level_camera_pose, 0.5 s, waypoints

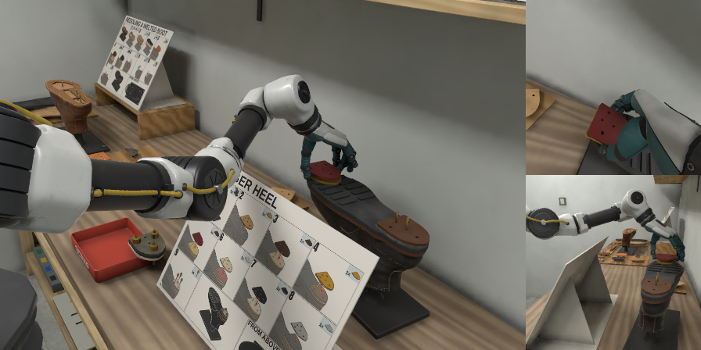R 150 451 963, 3 100 8, 88 -6 47, 66, tips 13 8 124, 21 90 127, 4 87 125, -12 104 122, -28 104 103. Base. Camera 658, 2 44 90, 100 -4 0
R538613491503600508588494547066t500500500i500500500m500500500r500500500l500500500 B500500500

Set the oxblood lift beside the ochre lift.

R538613491503600508588493547070t503501501i499505499m500507500r500501500
